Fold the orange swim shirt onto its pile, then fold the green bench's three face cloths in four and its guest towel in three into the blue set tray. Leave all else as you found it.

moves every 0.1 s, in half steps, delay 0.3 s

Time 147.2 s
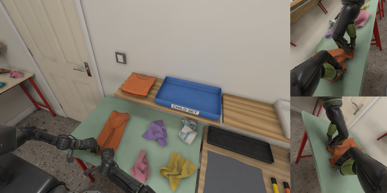C542 R435727352495599515467484593000t515539626i520554626m504553627r487547621l473549610e508675279 L414725363513599505409514460000t511459625i517448626m503450625r487453622l472451609e313689377

hold
R497498501 L493498501
R495496502 L483496502499500502500
R491492504498500499500 L473494503
R488490505497500498500 L469494506501498503500
R489490508 L468494505500498504500
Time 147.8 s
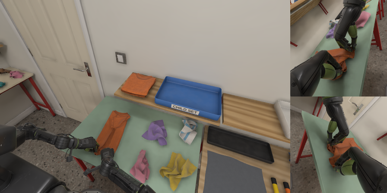C542 R435726353495599515467484593000t515539626i520554626m504553627r487547621l473549610e508676279 L412724364512599505409513460000t512459625i517448626m503450625r487453622l472451609e311688377

R489490508497498498500 L469492503498500503500
R490490506 L467494502
R488492505497500498500 L467496502498500503500
R491492504 L473496499
R494494503498500499500 L480496498499500502500
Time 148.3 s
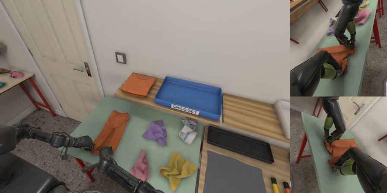C542 R432724354496599512466487593000t515539626i520554626m504553627r487547621l473549610e507676285 L403723365510599505409511460000t512459625i517448626m503450625r487453622l472451609e303684376

hold
hold
hold
hold
R500496500
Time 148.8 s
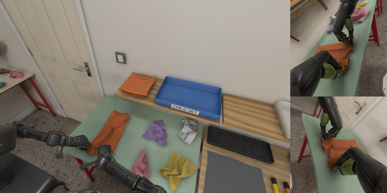C542 R430723355496599510466489593000t515539626i520554626m504553627r487547621l473549610e506677288 L399723365508600504409509459000t512459625i517448626m503450625r487453622l472451609e299682375

R503490506 L502490505
R508482514498500499500 L504480514
R515472522 L508468523
R517464530497500498500 L510462531501500503500e512470523
R518456538 L513458539e514466524
R517454544498498499500 L516456545500500500500e513468521
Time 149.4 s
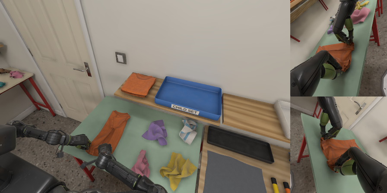C542 R432720358497599509466490593000t515539626i520554626m504553627r487547621l473549610e507674289 L400719368508600504409509459000t512459625i517448626m503450625r487453622l472451609e300680377

R517454548 L515454547
R514454549500498500500 L514454549500498500500
R514454549 L514454549
R514456549 L514456549
R515456552500498500500 L514456549
